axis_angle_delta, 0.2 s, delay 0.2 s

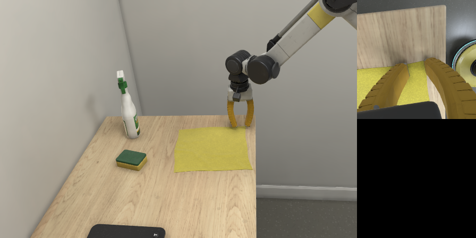R 641 139 13, 0 0 -100, -64 -77 0, 29. Camera -228 928 792, 73 -43 -53, -57 -81 -12

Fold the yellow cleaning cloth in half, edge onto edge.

position: 0.0 -0.1 -0.8; rotation: -0.96 -0.27 0.01 0.7; gripper: 2.8
